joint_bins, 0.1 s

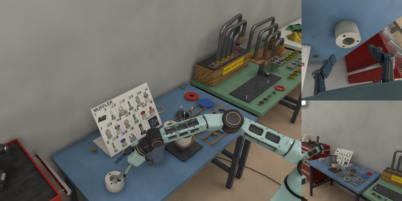R joints -11 75 62 54 -71 35 14, 702 518 114, 44 52 -73, -76 64 0, 110. Torso joints 278. Base. Camera -68 1009 1144, 60 -57 -57, -69 -73 0

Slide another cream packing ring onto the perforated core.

126 131 127 125 128 127 127 204 128 128 128 128
